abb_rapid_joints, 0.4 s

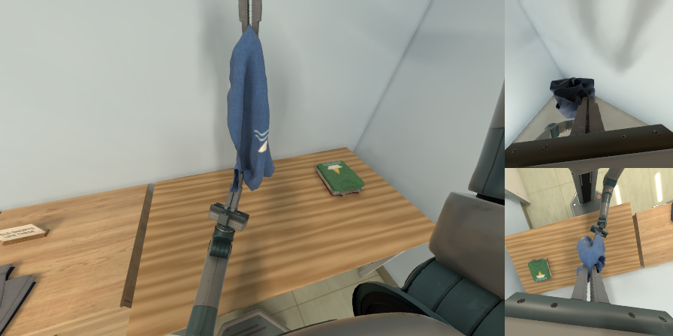R joints 151 20 -125 77 -35 98 68, 544 -150 738, 0 0 -100, 42 91 0, 7. L joints -2 -8 -28 100 156 -39 24, 518 -101 382, 50 -43 75, 65 76 0, 3. Torso joints 855. Base. Head -17 43. Camera 134 -26 786, 70 -22 -68, -30 -95 0
T_ROB_R: MoveAbsJ [151.1,19.8,-125.1,77.3,-35.1,98.3,68.1], vmax, fine, tool0;
T_ROB_R: g_MoveTo 7.0;
T_ROB_L: MoveAbsJ [-1.5,-8.1,-27.8,100.2,155.9,-38.5,23.6], vmax, fine, tool0;
T_ROB_L: g_MoveTo 3.0;
Set_torso [855.5];
Set_base [0.0,0.0,0.0];
Set_head [-17.3,43.1];

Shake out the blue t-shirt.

T_ROB_R: MoveAbsJ [150.6,21.8,-124.6,78.4,-36.7,98.5,64.2], vmax, fine, tool0;
T_ROB_R: g_MoveTo 5.6;
T_ROB_L: MoveAbsJ [2.1,-6.6,-26.2,96.8,153.8,-46.0,24.2], vmax, fine, tool0;
T_ROB_L: g_MoveTo 0.0;
